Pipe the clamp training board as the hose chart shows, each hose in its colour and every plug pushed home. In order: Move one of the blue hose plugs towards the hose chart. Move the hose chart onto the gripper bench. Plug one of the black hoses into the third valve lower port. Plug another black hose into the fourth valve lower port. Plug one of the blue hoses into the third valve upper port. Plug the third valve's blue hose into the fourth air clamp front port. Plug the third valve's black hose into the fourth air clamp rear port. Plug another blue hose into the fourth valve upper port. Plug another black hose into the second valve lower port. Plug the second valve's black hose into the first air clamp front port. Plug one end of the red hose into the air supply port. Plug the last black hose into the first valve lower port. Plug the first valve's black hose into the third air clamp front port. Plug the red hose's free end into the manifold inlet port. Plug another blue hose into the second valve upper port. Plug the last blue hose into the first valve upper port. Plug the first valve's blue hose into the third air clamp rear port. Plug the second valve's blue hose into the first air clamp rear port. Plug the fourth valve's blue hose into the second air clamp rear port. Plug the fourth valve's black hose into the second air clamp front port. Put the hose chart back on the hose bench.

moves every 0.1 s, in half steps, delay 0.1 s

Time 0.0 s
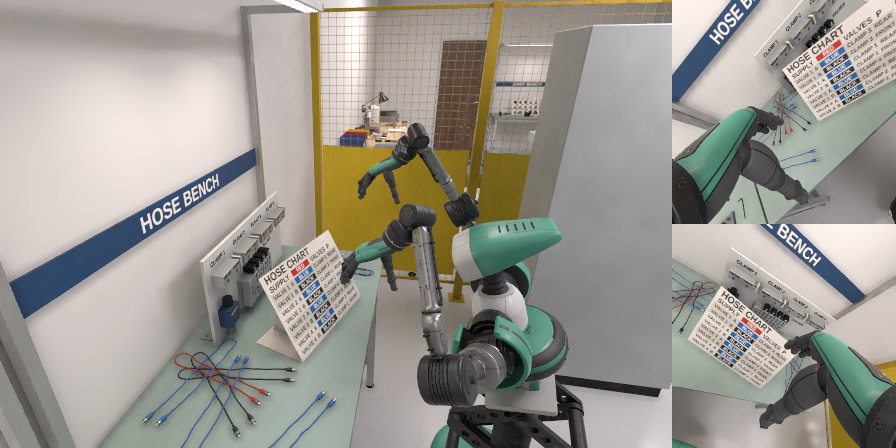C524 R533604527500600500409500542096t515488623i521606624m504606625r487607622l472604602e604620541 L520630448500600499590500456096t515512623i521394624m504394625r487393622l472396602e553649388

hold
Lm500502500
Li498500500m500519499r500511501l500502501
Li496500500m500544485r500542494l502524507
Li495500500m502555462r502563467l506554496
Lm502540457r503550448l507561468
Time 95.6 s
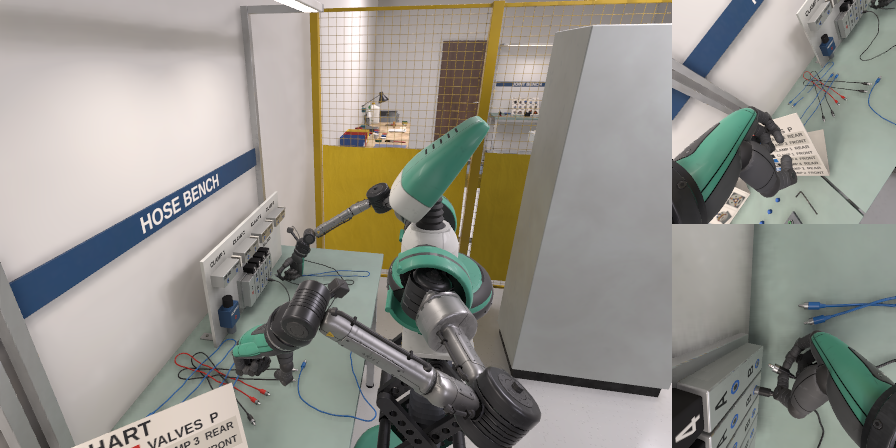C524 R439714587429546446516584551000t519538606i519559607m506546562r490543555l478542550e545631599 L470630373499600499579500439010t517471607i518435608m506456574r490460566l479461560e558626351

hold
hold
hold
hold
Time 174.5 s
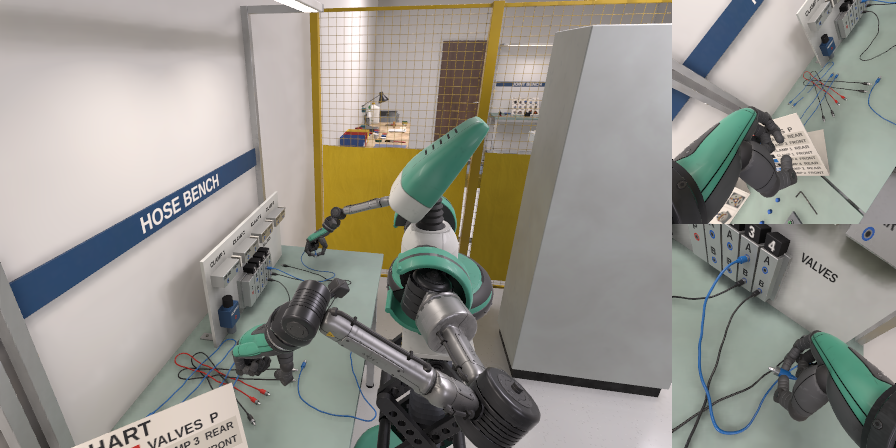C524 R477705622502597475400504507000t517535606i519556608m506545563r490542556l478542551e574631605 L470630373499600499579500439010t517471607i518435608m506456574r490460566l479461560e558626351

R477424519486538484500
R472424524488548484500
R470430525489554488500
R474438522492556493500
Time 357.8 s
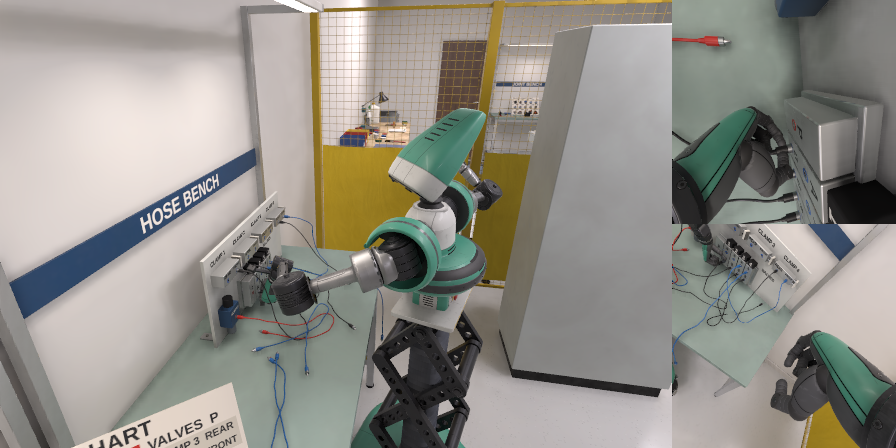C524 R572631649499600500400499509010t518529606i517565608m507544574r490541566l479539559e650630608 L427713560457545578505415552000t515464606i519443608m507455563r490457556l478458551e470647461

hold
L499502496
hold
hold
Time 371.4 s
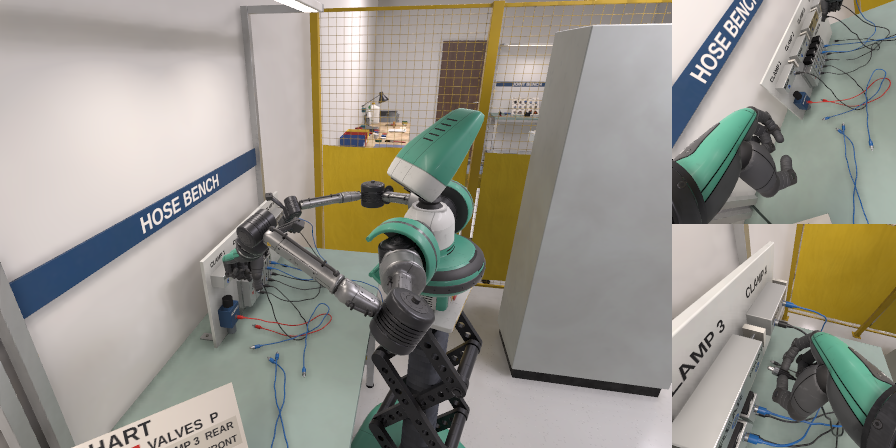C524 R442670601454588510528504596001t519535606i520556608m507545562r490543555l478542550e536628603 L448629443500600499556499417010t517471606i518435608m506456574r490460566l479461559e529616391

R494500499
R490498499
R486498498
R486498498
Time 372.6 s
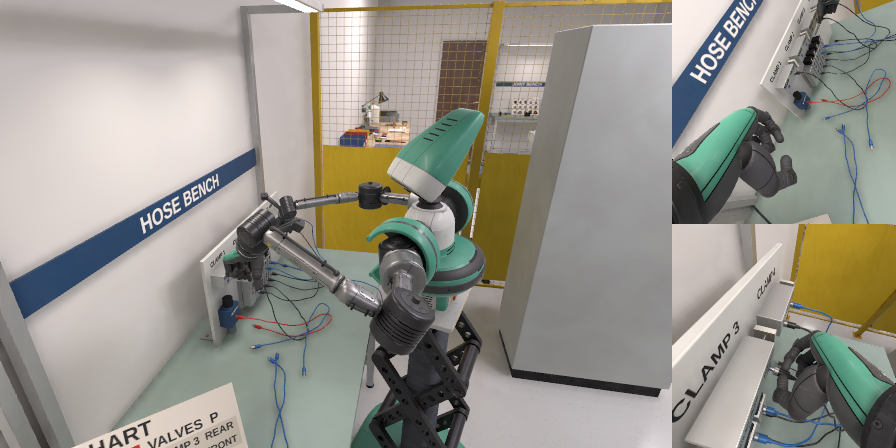C524 R438670601454588510528504596001t518535606i520556608m507545562r490543555l478542550e534628599 L448629443499600499556499417010t517471606i518435608m506456574r490460566l479461559e529616391

R495492503t502515492i502486491
R497492505t503517490i504485490
Rt503518489i504483488
Rt503519488i504482487
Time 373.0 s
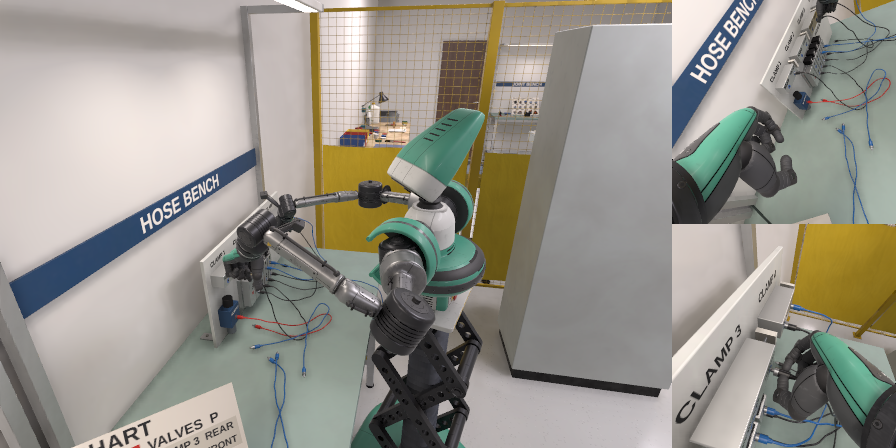C524 R438669601454588510528504596000t518535606i518556608m507545562r490544555l478542551e533626598 L448629443499600499556500417010t517471606i518435608m506456574r490460566l479461559e529616391

R497496503
hold
hold
R497496505
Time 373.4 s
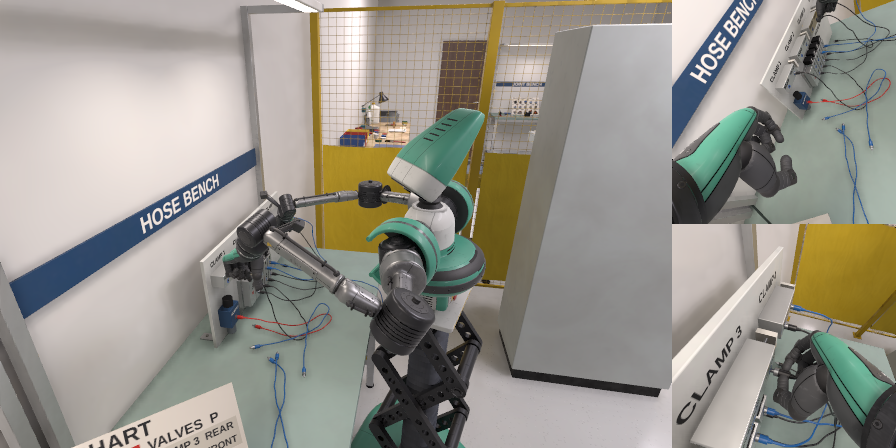C524 R437669601454588510528504596000t518535606i519556608m507545562r490544555l478542551e533626598 L448629443499600499556500417010t517471606i518435608m506456574r490460566l479461559e529616391

R496496507
R492496508
R490496508500502500500
R485498509
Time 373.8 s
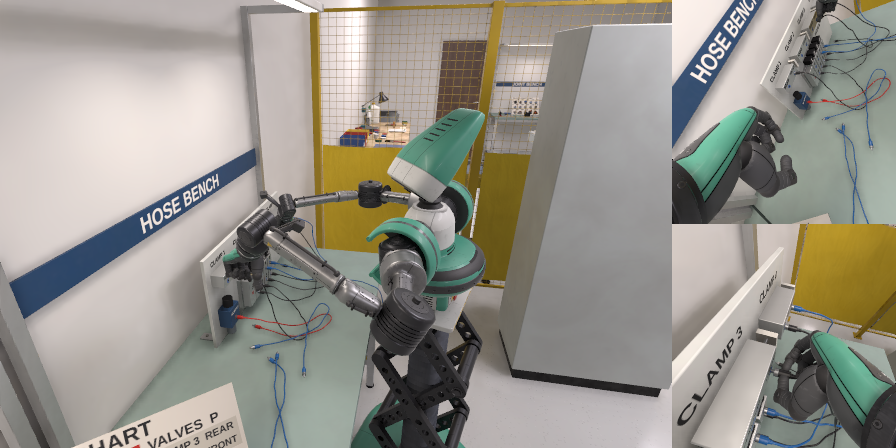C524 R437668601454588510527504596000t517535606i519556608m507545562r490544555l478542551e533626598 L449629442499600499556500417010t517471606i518435608m506456574r490460566l479461559e529616391

R483498510
R481498510
R481498510
R483498508t506519488
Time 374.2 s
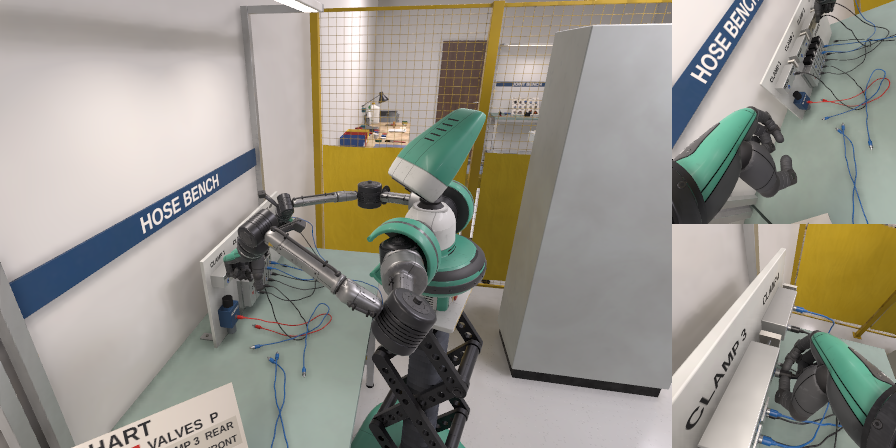C524 R435668602455589510528504596000t515535606i519557608m507545562r490544555l478542551e532626595 L449629442499600499556500417010t517471606i518435608m506456574r490460566l479461559e529616391

R488498507t505519488i504481486
R494498507
R500498506
R505498503
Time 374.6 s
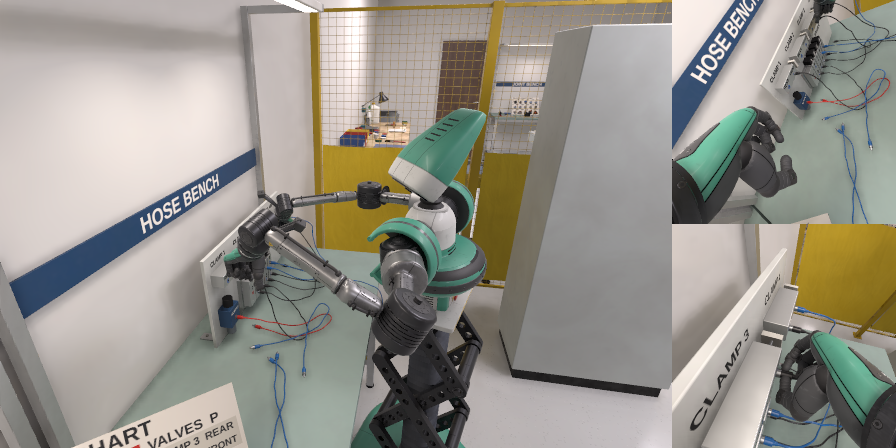C524 R435668602454588510528504596000t514535606i519557609m507545562r490544555l478542551e532626596 L449629443499600499556500417010t517471606i518435608m506456574r490460566l479461559e529616391

R510498502
hold
R508498502
hold
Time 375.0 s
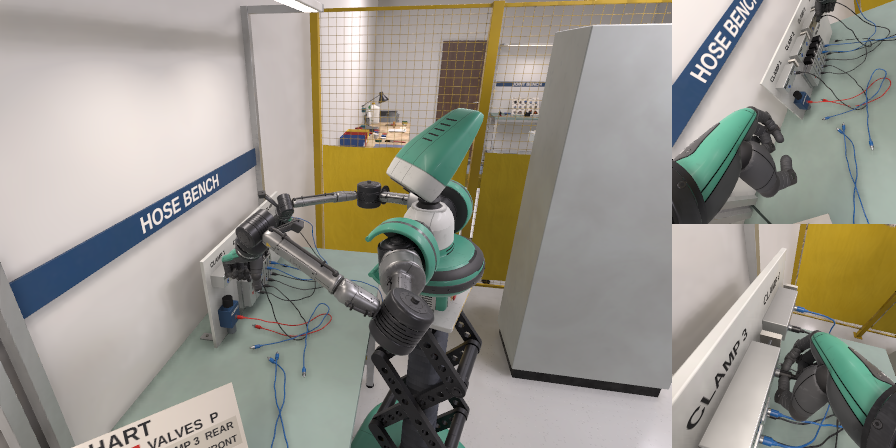C524 R436668602454588510528504596000t516535606i519556609m507545562r490544555l478542551e533626597 L448629443500600499556499417010t517471606i518435608m506456574r490460566l479461559e529616391

hold
R502498500500500500500
hold
hold
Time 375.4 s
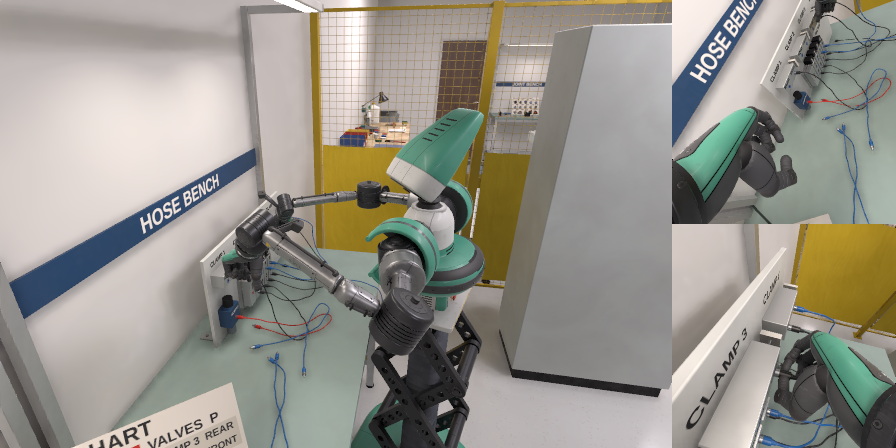C524 R436669602454588510528504596000t516535606i519556609m507545562r490544555l478542551e533626597 L448629443500600499556499417010t517471606i518435608m506456574r490460566l479461559e529616391

hold
R502498500
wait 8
Rt501511494i502489493 L504502517501500496500t501499500i500501500
R504498501t500501500i500499500 L509504537504500491500t500497499i500503499m500500498r500500498l500500499
R516490502499498498500t500499500i500501500 L515504564506500483500t500499500i500501500m501500500r499500500l500500501
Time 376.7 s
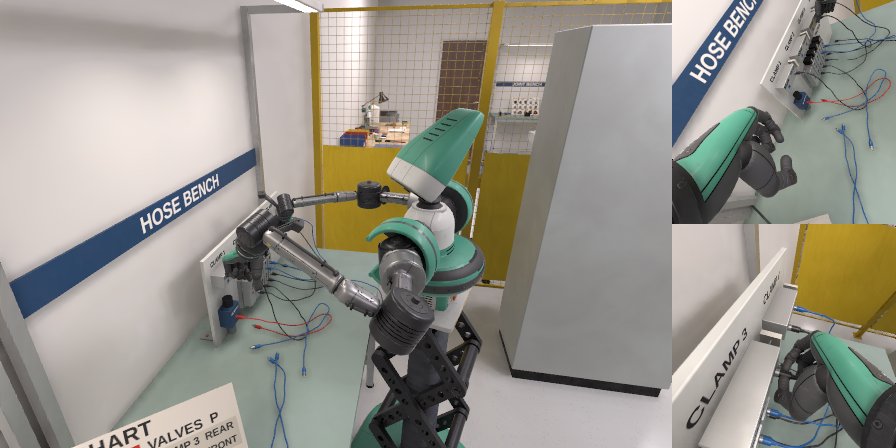C524 R436669602454588510528504596000t516535606i519556609m507545562r490544555l478542551e533626597 L449629445501600500556499417010t518470606i518435608m506456574r490460566l479461559e528616392

R532482504498496493500t500498500i500502500 L522502582506500477500t500497499i500503499m500500499r500500499l500500499
R542476507491490485500t500498500i500502500 L529504606505498472500t500501501i500500501m500500501r500500501l500500501
R549474510486482476500t500496500i499506500m500499502r500499502l500499501 L531506623505496470500
R564468516481472470500t501494501i499507499m500499507r500499504l500498504 L532514632504494468500
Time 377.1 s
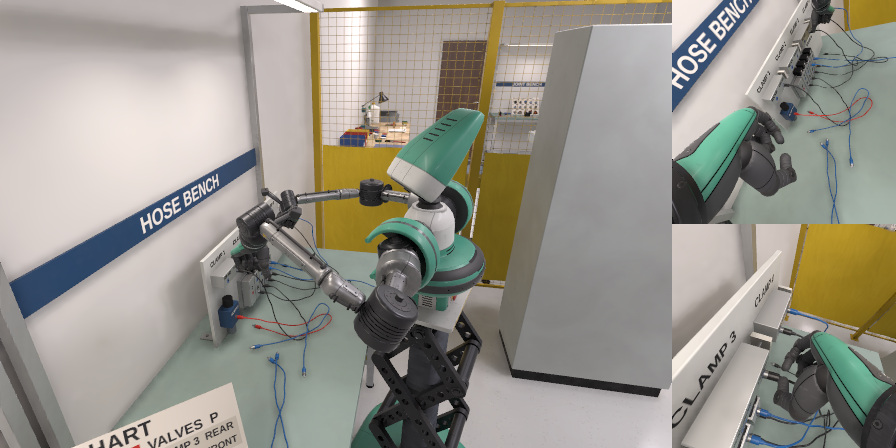C524 R442665602460592504523506597004t516533607i519558609m507545562r490543556l478542551e537624604 L454630463518598504556493417007t517469606i518437608m506456574r490460566l478461559e516616395

R585464522477464467500t501497500i499506499m500498507r501496505l501497504 L534520633502492468500
R604462529475458469500m499499507r500498506l501499505 L533530628498488467500
R618462530473456475500m499500505r500500504e594486578 L530536625494484467500
R624462532476456481500m500501504r500500504l500500503e611488576 L526546624489480468500
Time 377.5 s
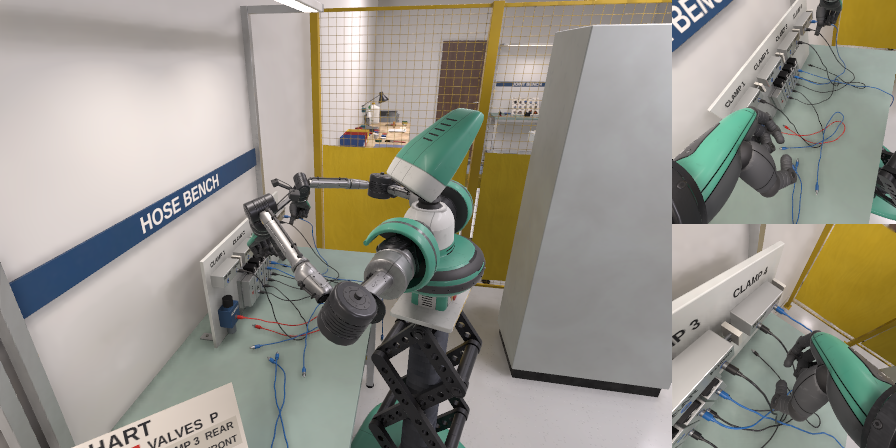C524 R461658606482597483501518598010t517529607i518565608m506543571r490540562l479539556e553622619 L461635490540591505558479421009t517470607i518436608m506456574r490460566l478461560e496620404

R624462534479456486500r500500502l500499502 L524554626487476472500e407536582
R621466535484456490500r500500502l500500502 L521566621484470475500
R619460534485456494500m500500501 L514572615481464479500
R621466535488456497500r500500501 L509590603478456482500
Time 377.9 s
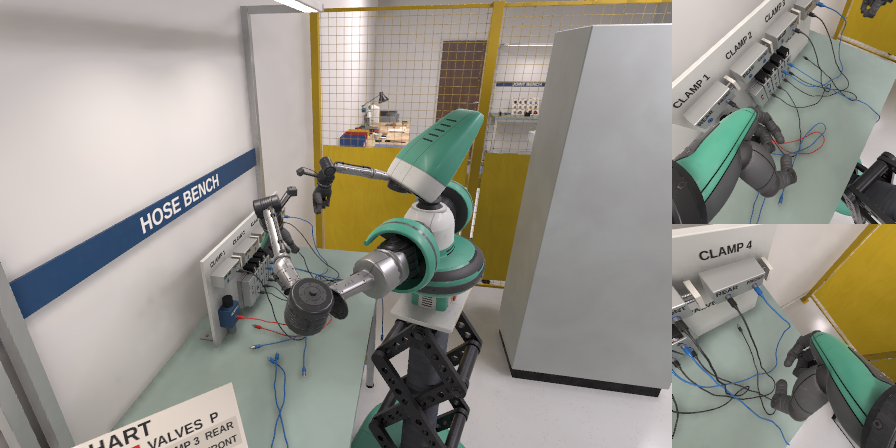C524 R487651612497594467473531591010t517529607i518565608m507544574r490541565l478539559e577620630 L466647515557582505565459436009t517470607i518436608m506456574r490460566l478461560e479627422

R621464537489456501500 L501596593477452486500
R622464539493456504500 L488598573475448494500
R623464542496458507500 L477596556473446499500
R623466546500456508500 L466590537474444506500
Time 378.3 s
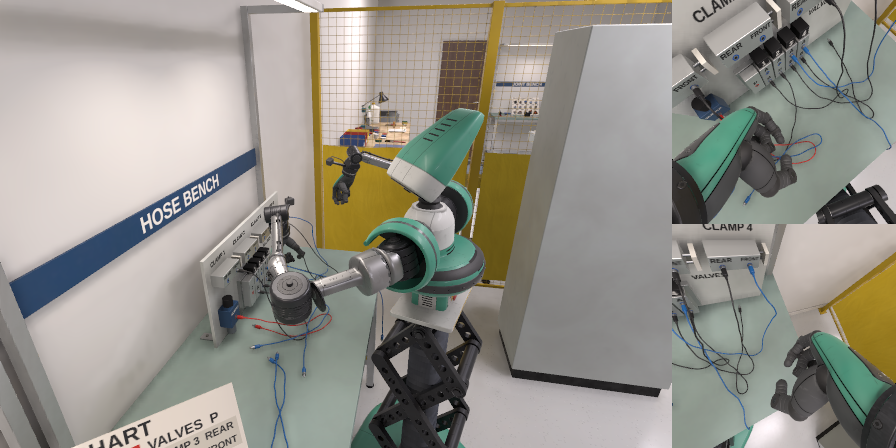C524 R512644620506593463447535577010t517529607i518565608m507544574r490541566l478539559e604621632 L465666533561578511577444468009t517470607i518436608m506456574r490460566l478461560e471634438

R622466548502456509500 L458586526475444510500
R622466548505454512500 L452580517476446514500
R620466547509454515500 L450578510477446519500e493514546
R620470547513452516500 L450574504478446523500e493510544
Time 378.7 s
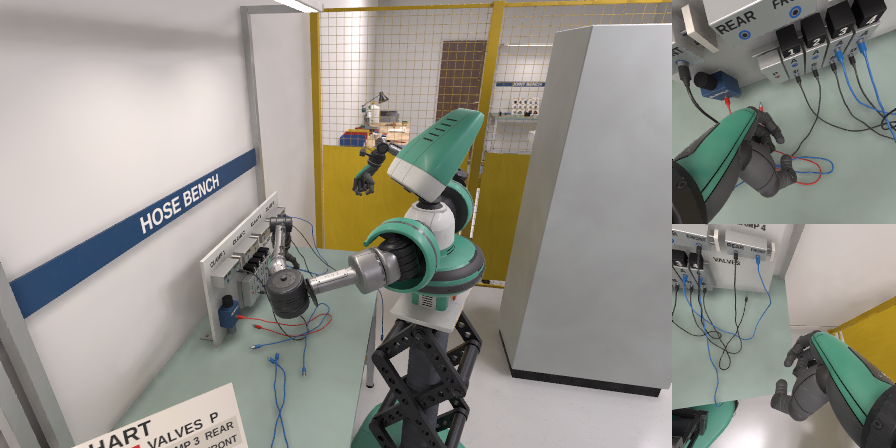C524 R537637629510594468423527558010t517529607i518565608m507544574r490541566l478539559e631620623 L457683539551584518585447509009t517470607i518436608m506456574r490460566l478461560e469638449

R616472546516450517500 L451572500479446526500
R608476546522450518500e578514437 L452570496480448528500
R594478545527452517500 L453568496482448530500
R573486539525458515500 L456566493486450531500
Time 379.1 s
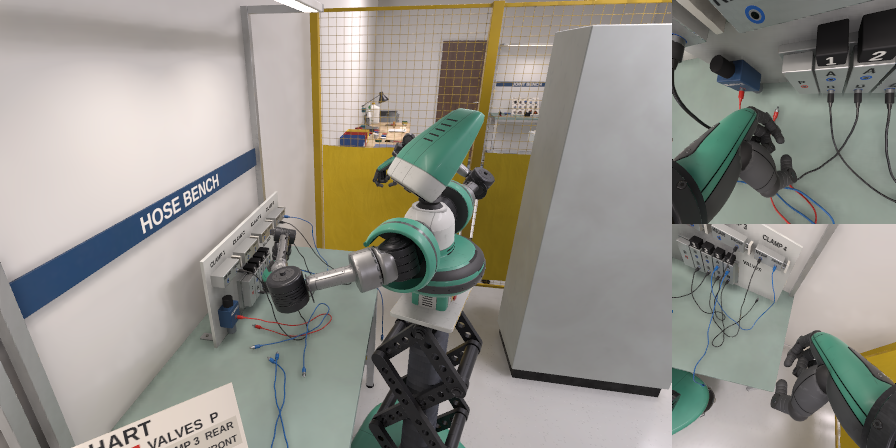C524 R560632640506599484405510531010t517529607i518565608m507544574r490541566l478539559e648622610 L447698539528594520582466546009t517470607i518436608m506456574r490460566l478461560e468642458

R554492532524466512500 L460566494487450534500
R538496530516478508500 L462562494489450534500
R528498528509488504500 L468560496491450535500
R516500519504494501500 L474550497496456532500
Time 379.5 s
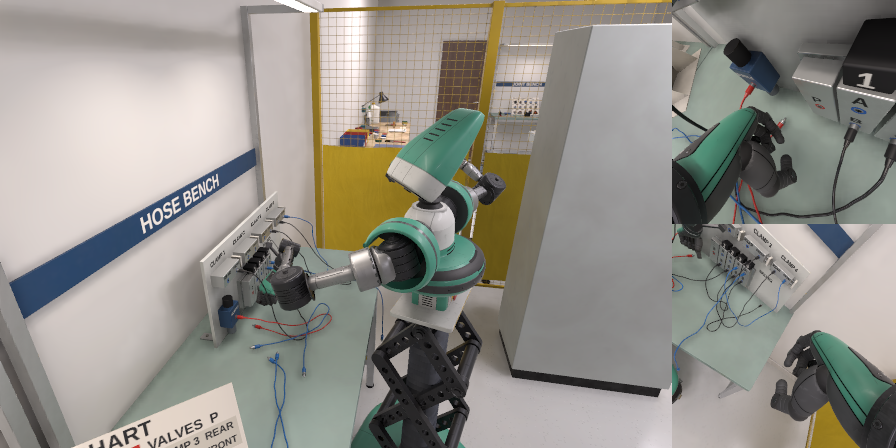C524 R570630647499600499401500511010t517529607i518565608m507544574r490541566l478539559e652623605 L438711538499599517566488575009t517470607i518436608m506456574r490460566l478461560e470648469

R506500508 L484542498497462526500
L488530497499472520500e510514534
L493522496500480515500
L494508499500490508500
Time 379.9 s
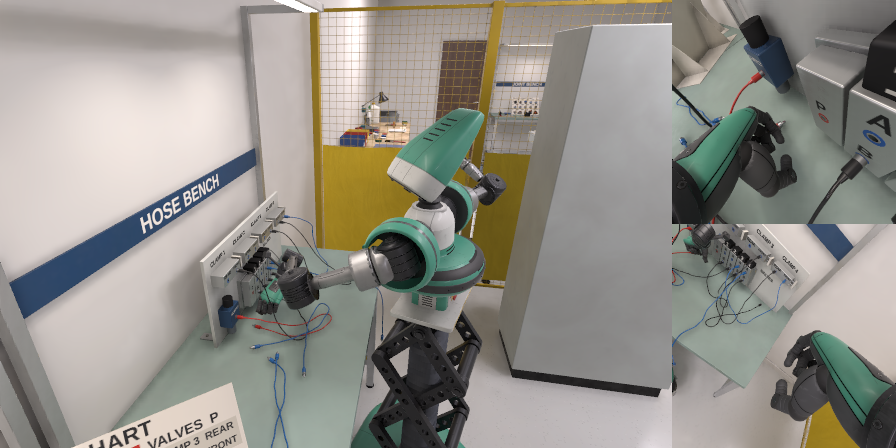C524 R571630649499600500400499509010t517529607i518565608m507544574r490541566l478539559e652623605 L434719538479597512547499588009t517470607i518436608m506456574r490460566l478461560e473652476

L499502498499496504500
hold
L500500500
L500500498
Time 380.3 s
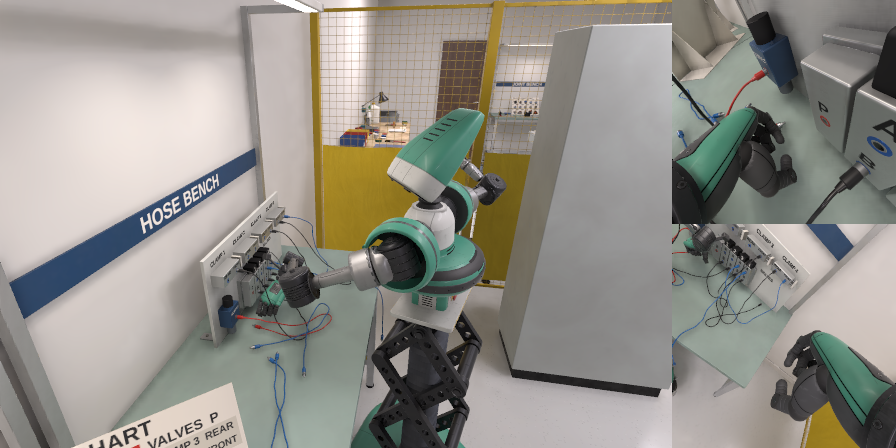C524 R571630649499600500400499509010t517529607i518565608m507544574r490541566l478539559e652623605 L434720538475596511544501590009t517470607i518436608m506456574r490460566l478461560e473652476

L497502487
R500500500 L490504473
L486506457
L486506449
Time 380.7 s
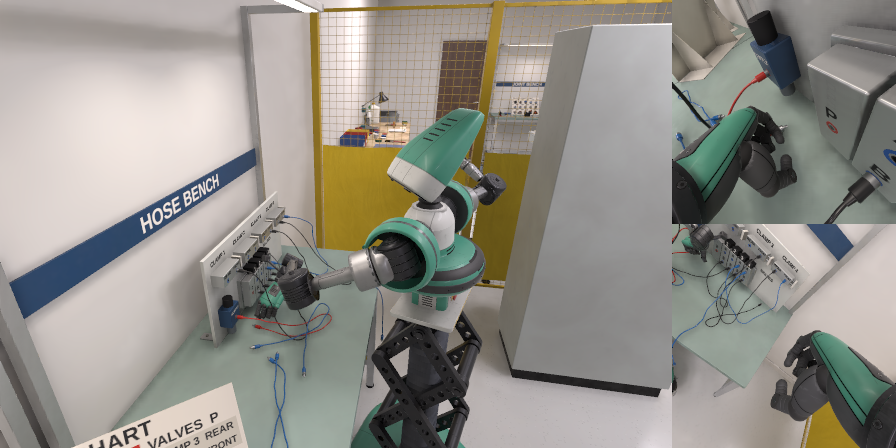C524 R571630649499600500400499509010t517529607i518565608m507544574r490541566l478539559e652623605 L432721533476596511544501590009t517470607i518436608m506456574r490460566l478461560e472652472

L487506447
L491504454
L493500469
L496498483
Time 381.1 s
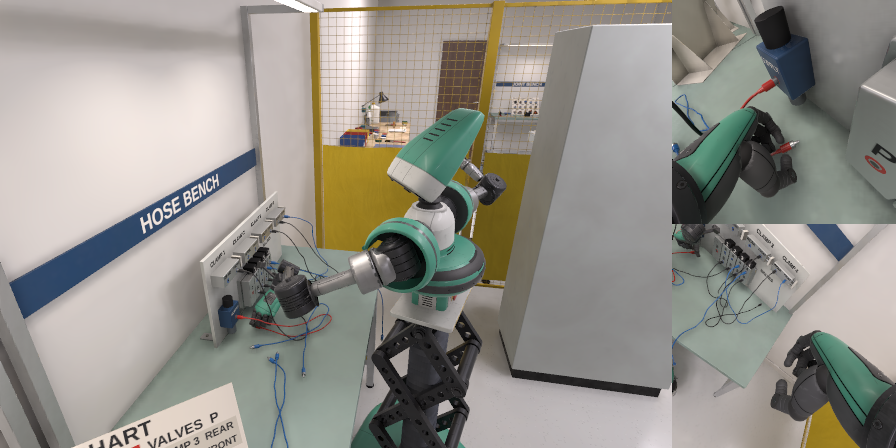C524 R571630649499600500400499509010t517529607i518565608m507544574r490541566l478539559e652623605 L430721524476596511544501590009t517470607i518436608m506456574r490460566l478461560e472652463

hold
L500500498
hold
hold
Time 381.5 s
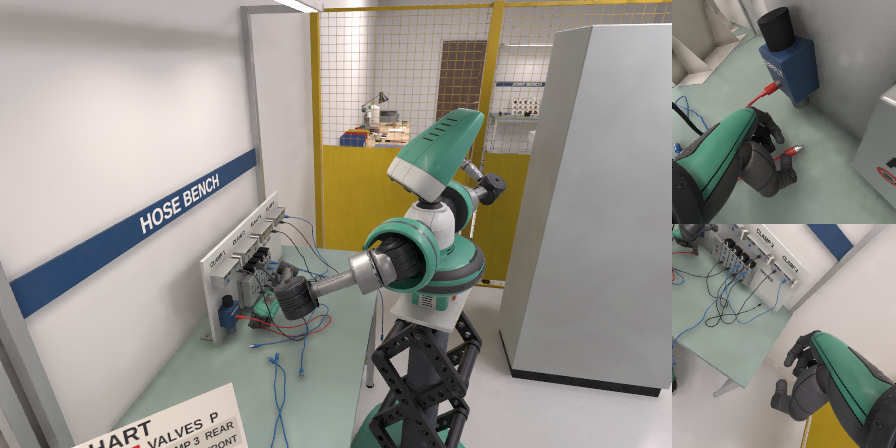C524 R571630649499600500400499509010t517529607i518565608m507544574r490541566l478539559e652623605 L430721523476596511544501590009t517470607i518436608m506456574r490460566l478461560e472652463

hold
L494506500500496498500
L489514501502494499500
L491520502
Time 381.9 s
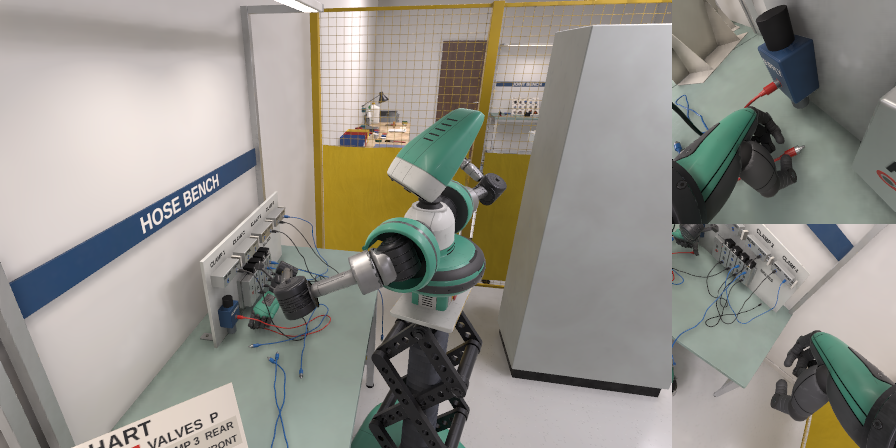C524 R571630649499600500400499509010t517529607i518565608m507544574r490541566l478539559e652623605 L429723523476596511542500591009t517470607i518436608m506456574r490460566l478461560e472653464

L498522500e502502509
L500518498
L500510498
L502506499
